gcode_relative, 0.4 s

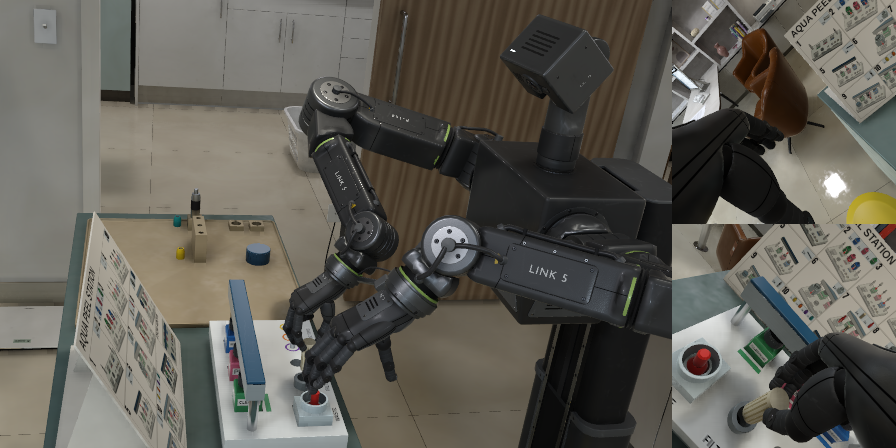R 425 9 126, -1 1 -100, 99 15 -1, 15, tips 12 24 104, 20 51 105, 5 52 105, -8 36 47, -19 35 43. L 453 345 289, 0 0 -100, -100 0 0, 81, tips 13 10 103, 18 -89 104, 3 -90 105, -11 -90 102, -24 -88 86. Base. Camera 709 1143 836, -24 -89 -39, -97 21 11

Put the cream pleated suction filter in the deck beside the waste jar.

T1 G91 G1 X0.2 Y1.3 Z-3.9 A0.0 B0.0 C0.0 S0.1
T1 M100 (thumb) -1.0 -2.6 0.1
T1 M100 (index) 0.0 1.0 0.3
T1 M100 (middle) 1.0 1.6 0.4
T2 G91 G1 X0.0 Y-0.4 Z0.1
